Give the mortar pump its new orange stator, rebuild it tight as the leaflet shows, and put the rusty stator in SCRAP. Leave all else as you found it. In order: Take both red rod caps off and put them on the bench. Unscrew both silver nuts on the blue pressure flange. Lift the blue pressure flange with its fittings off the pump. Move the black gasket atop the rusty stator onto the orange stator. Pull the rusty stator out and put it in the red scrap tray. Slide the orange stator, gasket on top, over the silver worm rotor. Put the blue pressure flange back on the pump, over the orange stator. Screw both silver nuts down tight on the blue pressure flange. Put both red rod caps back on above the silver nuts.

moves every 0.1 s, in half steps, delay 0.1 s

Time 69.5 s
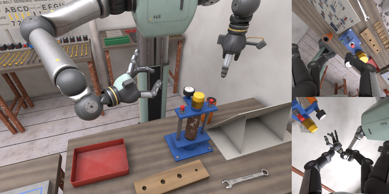C538 R509578372578508563449449570028t500476645i523603629m500521646r477603629e411538395 L578584394501600501450501414028t500524645i523398629m500479646r477398629e632484437

R536502515453480531500
R532502515449478533500
R530502515447476532500
R526504514447474532500
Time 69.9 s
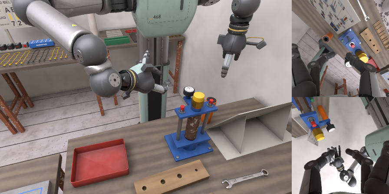C538 R515580374561548563447465577028t500476645i523603629m500521646r477603629e420519389 L578584394501600501450501414028t500524645i523398629m500479646r477398629e632484437

R522504513445472532500
R520502515445472530500
R518502515447470529500
R516504517448470527500
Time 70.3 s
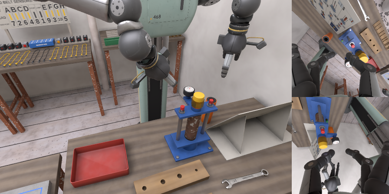C538 R519582376534581547436483575028t500476645i523603629m500521646r477603629e432503386 L578584394500600501450501414028t500524645i523398629m500479646r477398629e632484437

R516504515448468527500
R512504514448466525500
R510504514452468521500
R508504513459472518500
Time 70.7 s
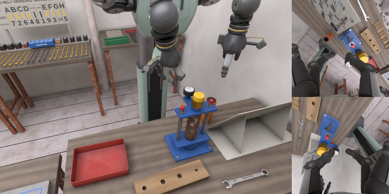C538 R521583378509598517421497561028t500476645i523603629m500521646r477603629e445490387 L578584394500600501450501414028t500524645i523398629m500479646r477398629e632484437

R506502511468476513500
R503502509476482511500e539470508
hold
R499498504498498502500
